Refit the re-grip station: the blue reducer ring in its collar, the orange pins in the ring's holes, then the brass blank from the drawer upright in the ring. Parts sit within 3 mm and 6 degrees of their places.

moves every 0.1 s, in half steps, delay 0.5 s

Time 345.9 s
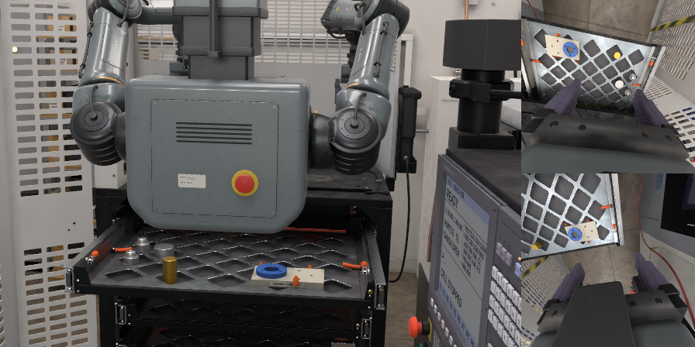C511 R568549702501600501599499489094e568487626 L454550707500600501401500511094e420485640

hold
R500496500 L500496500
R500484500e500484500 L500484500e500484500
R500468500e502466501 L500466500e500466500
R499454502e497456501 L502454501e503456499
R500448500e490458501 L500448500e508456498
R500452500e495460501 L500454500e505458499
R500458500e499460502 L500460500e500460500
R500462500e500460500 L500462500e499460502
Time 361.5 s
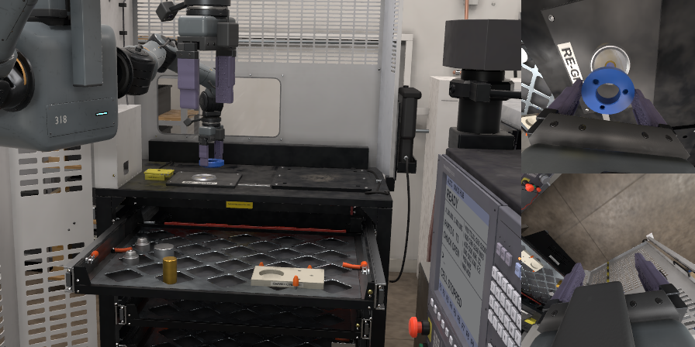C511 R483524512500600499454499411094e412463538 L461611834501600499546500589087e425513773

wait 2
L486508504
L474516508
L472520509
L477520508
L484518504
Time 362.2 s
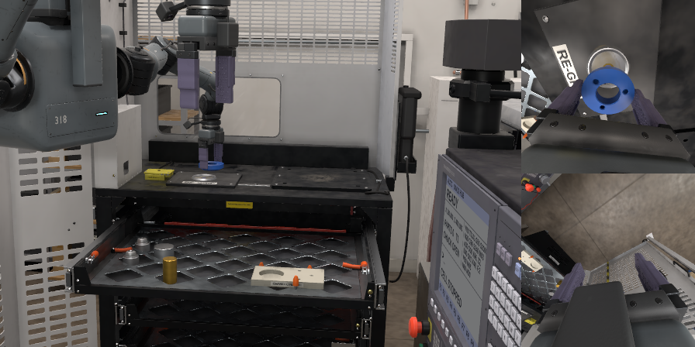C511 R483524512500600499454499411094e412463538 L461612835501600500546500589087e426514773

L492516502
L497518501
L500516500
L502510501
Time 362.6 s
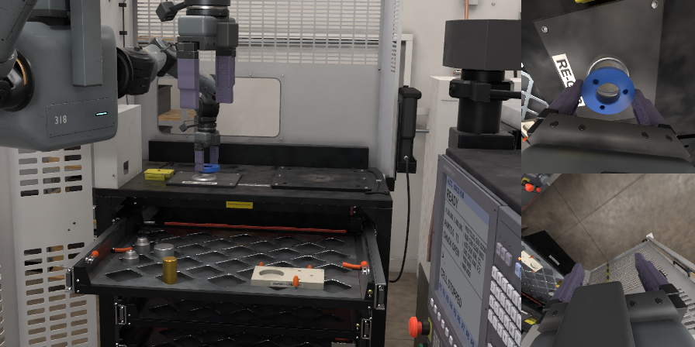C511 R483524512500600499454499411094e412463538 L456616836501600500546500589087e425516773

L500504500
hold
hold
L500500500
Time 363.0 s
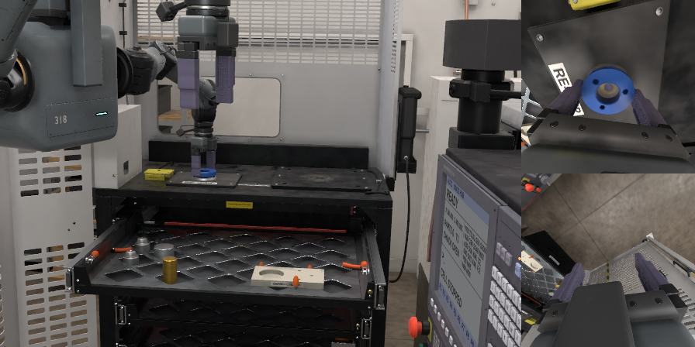C511 R483524512500600499454499411094e412463538 L454620837501600500546500589087e424519773

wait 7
L500500500500500500514
hold
hold
hold
hold
hold
hold
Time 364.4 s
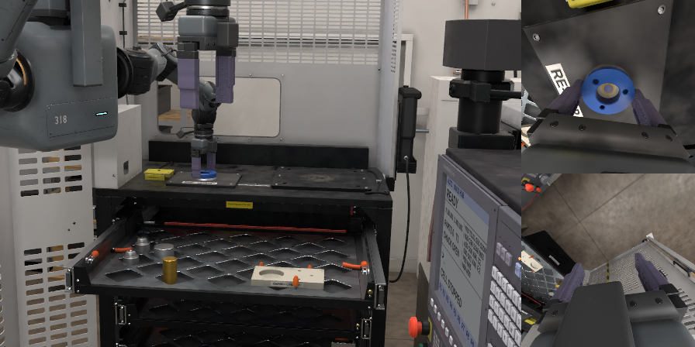C511 R483524512500600499454499411094e412463538 L454621837501600500546500589087e425519773

hold
L498476499
L500452493500502500460
L512450468500508500460
L528460435500518500460
L537476415500524500460
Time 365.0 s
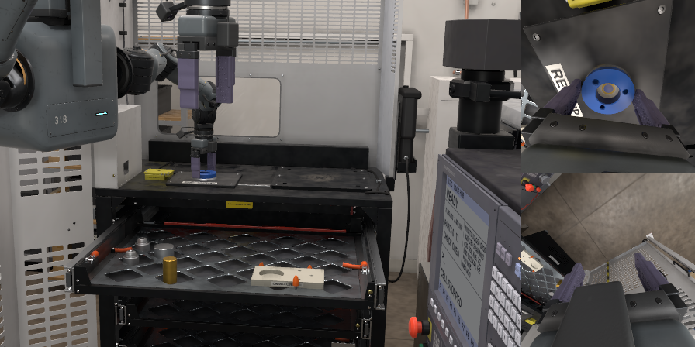C511 R483524512500600499454499411094e412463538 L454621837501600500546500589094e425519773

L542494407498528499460
L545502402497530501472
L544502403499530502500
L542504404500530500500
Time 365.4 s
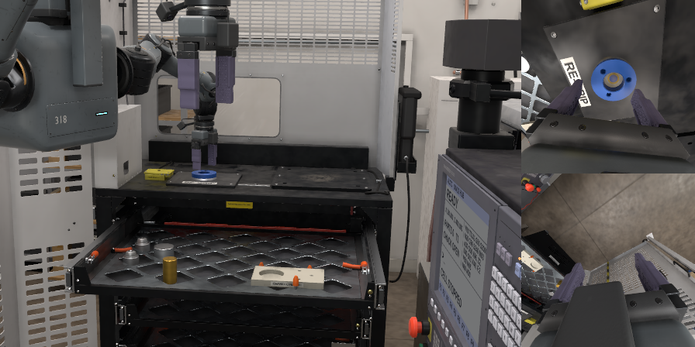C511 R483525512500600499454499411094e412463538 L456612831501600500550499587081e420513773

L539506405498530499500e496500500
L541510406498530499500e506504501
L542516407498530499500e517508503
L541522406500530500500e528512504
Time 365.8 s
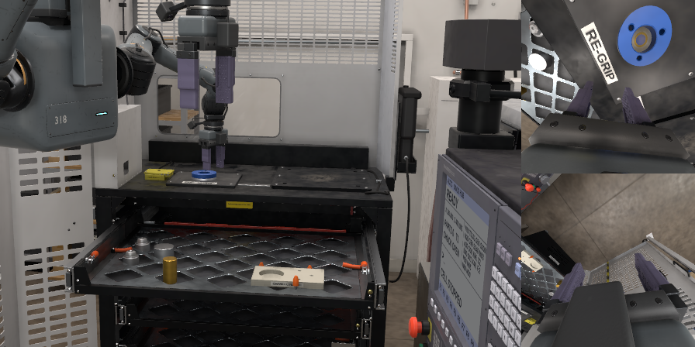C511 R483524512500600499454499411094e412463538 L466610811500600500567500574054e412506771

L542526404500528500500e539514504
L542534407497526501500e548520505
L542540411499526502500
L540546415500526500500
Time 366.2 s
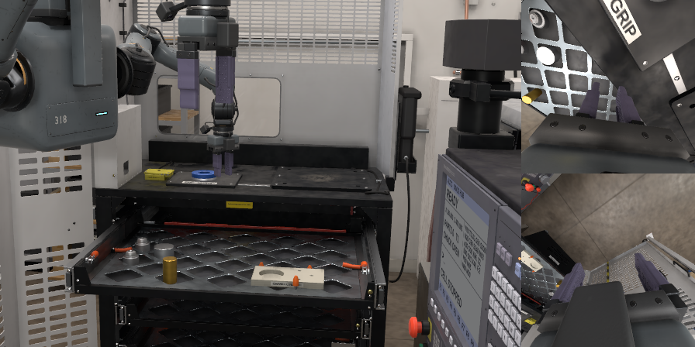C511 R483525512500600499454499411094e412463538 L475612790501600500583499556032e412505771

L539550416500526500500
L541552417500526500500
L541552417498526499500
L538552418498526499500
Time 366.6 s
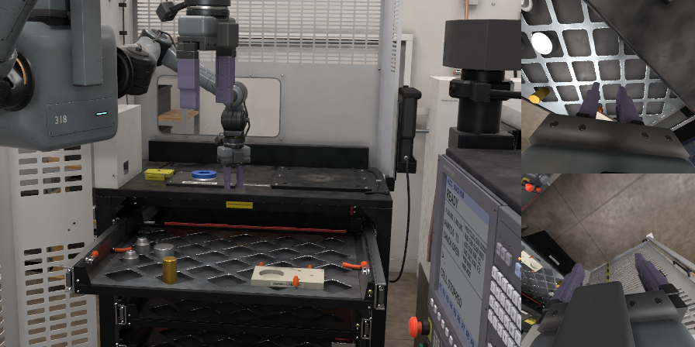C511 R483524512500600499454499411094e412463538 L484619769500600499593500537032e420508772

L535550419500526500500
L536550417500526500500
L537550420501524498500
L531550435501520498500
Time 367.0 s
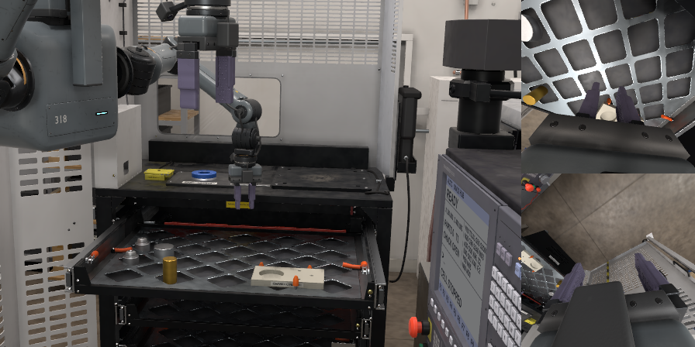C511 R483524512500600499454499411094e412463538 L494630750500600499598500518032e436514771

L522550455500514500500
L511544476
L504536489500502500500
L499522497
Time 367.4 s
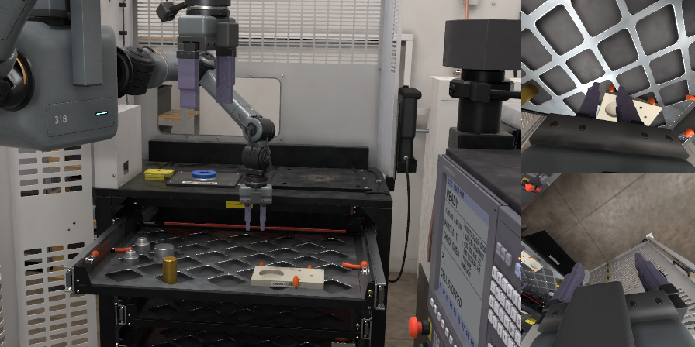C511 R483524512500600499454499411094e412463538 L502641732500600499600500498032e454522766

hold
hold
hold
hold
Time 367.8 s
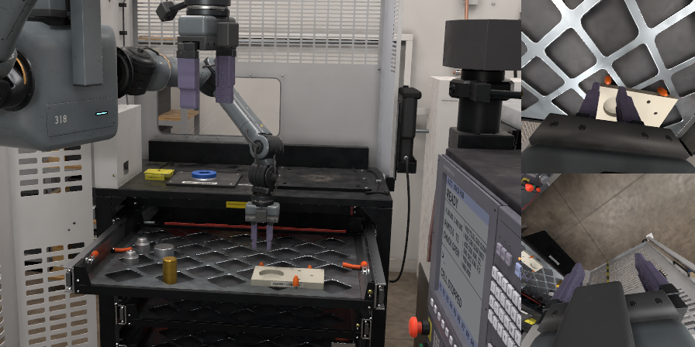C511 R483524512500600499454499411094e412463538 L506652723500600499599500489032e467529759

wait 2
L502518501
L502536501
L500542500
L499540502
L499538502
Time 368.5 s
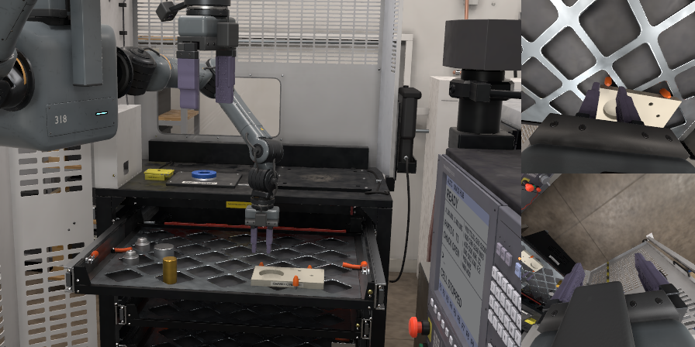C511 R483524512500600499454499411094e412463538 L506654723500600499599500489032e468530758

L500532500500500500468
L500518500
L500506500
L500502500
